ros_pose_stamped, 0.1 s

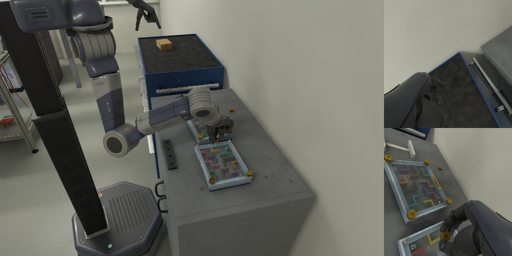R 396 -405 86, 0 0 -100, 90 43 0, 11, tips 14 32 124, 24 57 125, 6 60 125, -10 43 56, -22 41 51. L 402 291 302, 0 0 -100, -99 12 0, 71, tips 15 12 123, 15 -104 124, 6 -44 74, -10 -41 66, -21 -39 60. Base. Camera 17 -979 643, 36 72 -60, 90 -44 0
right_pose: {position: {x: 0.3961, y: -0.4047, z: 0.0862}, orientation: {x: 0.533, y: 0.846, z: 0.001, w: 0.001}}
right_gripper: {position: 0.0112}
right_thumb: {thumb_x: 0.0141, thumb_y: 0.0321, thumb_z: 0.1244}
right_index: {index_x: 0.0240, index_y: 0.0567, index_z: 0.1253}
right_middle: {middle_x: 0.0060, middle_y: 0.0598, middle_z: 0.1255}
right_ring: {ring_x: -0.0100, ring_y: 0.0429, ring_z: 0.0558}
right_little: {little_x: -0.0217, little_y: 0.0414, little_z: 0.0512}
left_pose: {position: {x: 0.4018, y: 0.2911, z: 0.3021}, orientation: {x: 0.663, y: -0.749, z: -0.001, w: 0.001}}
left_gripper: {position: 0.0712}
left_thumb: {thumb_x: 0.0150, thumb_y: 0.0123, thumb_z: 0.1228}
left_index: {index_x: 0.0150, index_y: -0.1041, index_z: 0.1242}
left_middle: {middle_x: 0.0062, middle_y: -0.0436, middle_z: 0.0744}
left_ring: {ring_x: -0.0095, ring_y: -0.0407, ring_z: 0.0660}
left_little: {little_x: -0.0211, little_y: -0.0393, little_z: 0.0598}
base: {forward: 0.0000, left: 0.0000, turn_left: 0.000}

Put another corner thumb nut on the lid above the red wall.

right_pose: {position: {x: 0.3755, y: -0.3914, z: 0.0846}, orientation: {x: 0.471, y: 0.882, z: 0.001, w: -0.001}}
right_gripper: {position: 0.0000}
right_thumb: {thumb_x: 0.0153, thumb_y: 0.0464, thumb_z: 0.1203}
right_index: {index_x: 0.0226, index_y: 0.0497, index_z: 0.1224}
right_middle: {middle_x: 0.0058, middle_y: 0.0521, middle_z: 0.1222}
right_ring: {ring_x: -0.0101, ring_y: 0.0432, ring_z: 0.0556}
right_little: {little_x: -0.0213, little_y: 0.0414, little_z: 0.0512}
left_pose: {position: {x: 0.4016, y: 0.2909, z: 0.3021}, orientation: {x: 0.663, y: -0.749, z: -0.001, w: 0.001}}
left_gripper: {position: 0.0711}
left_thumb: {thumb_x: 0.0150, thumb_y: 0.0125, thumb_z: 0.1234}
left_index: {index_x: 0.0150, index_y: -0.1058, index_z: 0.1243}
left_middle: {middle_x: 0.0062, middle_y: -0.0437, middle_z: 0.0747}
left_ring: {ring_x: -0.0095, ring_y: -0.0408, ring_z: 0.0660}
left_little: {little_x: -0.0213, little_y: -0.0393, little_z: 0.0596}
base: {forward: -0.0001, left: 0.0001, turn_left: 0.000}
